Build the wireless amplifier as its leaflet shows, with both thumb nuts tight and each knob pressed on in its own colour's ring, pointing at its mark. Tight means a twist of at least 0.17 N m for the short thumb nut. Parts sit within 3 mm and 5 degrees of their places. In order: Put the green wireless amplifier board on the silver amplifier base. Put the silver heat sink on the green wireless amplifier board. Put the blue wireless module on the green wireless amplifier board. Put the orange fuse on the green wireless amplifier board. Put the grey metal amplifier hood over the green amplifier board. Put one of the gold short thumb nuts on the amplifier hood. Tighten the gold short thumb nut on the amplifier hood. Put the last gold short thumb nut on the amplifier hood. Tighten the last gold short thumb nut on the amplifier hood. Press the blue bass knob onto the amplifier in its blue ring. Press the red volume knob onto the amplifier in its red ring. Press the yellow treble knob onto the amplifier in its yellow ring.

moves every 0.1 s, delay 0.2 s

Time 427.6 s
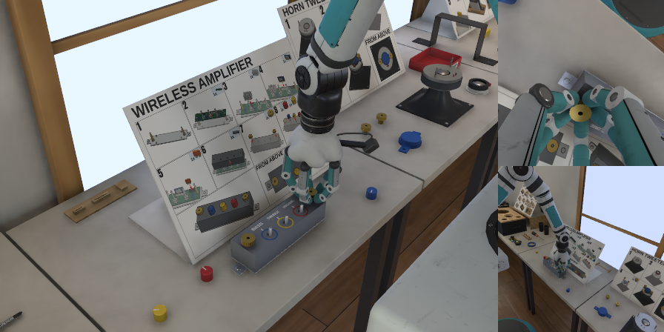C535 R529661454500600500406501465019t500483646i516495646m511513646r490515647l482495646e555511409

R501498501500551501500
R501498501500552500500
R501498501500552500500
R502498501500551500500
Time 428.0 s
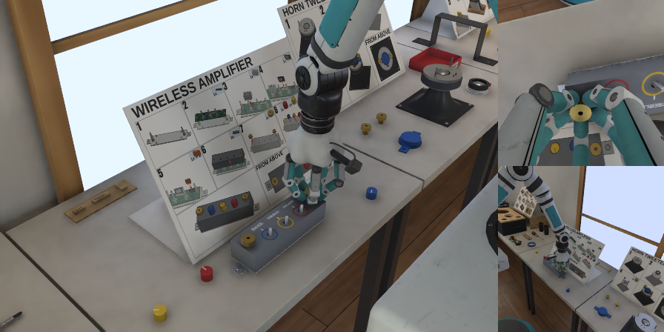C535 R529661454500600500409500542019t500483646i516495646m511514646r490515646l483495646e555510409

R502498500500551500500
R502498500500551501500
R502498500500551501500
R502498500500552500500
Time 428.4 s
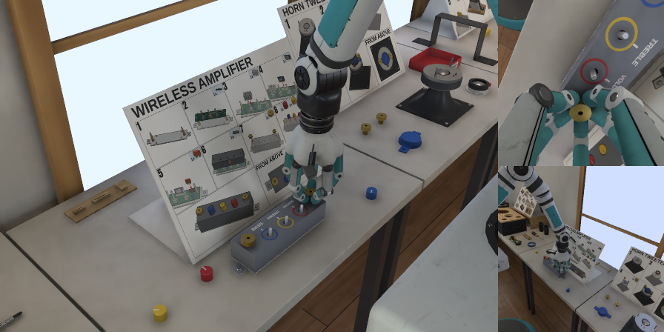C535 R529661454500600500466500594019t500483646i516495647m510514646r489515646l483494646e555511409

R502498500500552500500
R502498500500551500500
R502498500500551500500i484507490r512485489l516503491
R502498499500551500500
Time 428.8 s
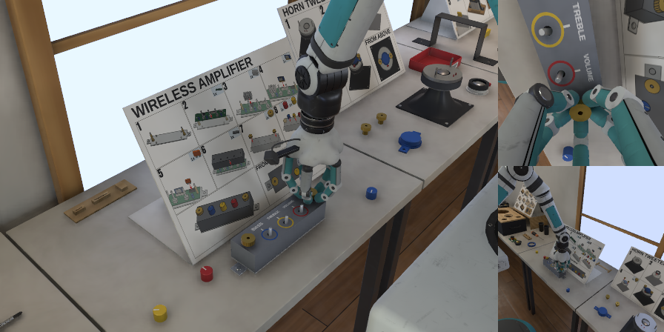C535 R529661454500600500534500594019t500482646i516495647m510513646r489514646l483494646e555511409

R502498499500551500500
R502498499500551500500
R502498499500552500500
R502498499500552500500
